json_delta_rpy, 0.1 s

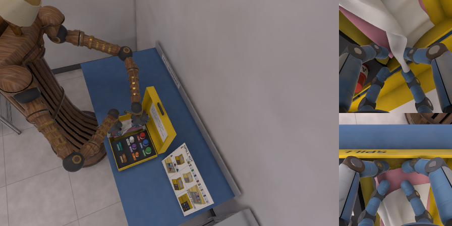R 467 -181 853, -12 -6 -99, 30 95 -9, 40, tips 0 -30 179, 29 1 179, 0 30 179, -29 0 179. L 684 -100 900, 11 6 -99, -52 85 0, 41, tips 0 30 179, 31 0 179, 0 -30 179, -31 0 179. Base. Camera 793 -830 2392, 6 50 -86, 99 7 11

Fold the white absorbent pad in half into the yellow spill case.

{"right": {"position": {"x": 0.2, "y": 0.1, "z": 0.8}, "grip": 0.21}, "left": {"position": {"x": 1.3, "y": -2.0, "z": -0.5}, "rotation": {"roll": -0.4, "pitch": -0.1, "yaw": 4.0}}}
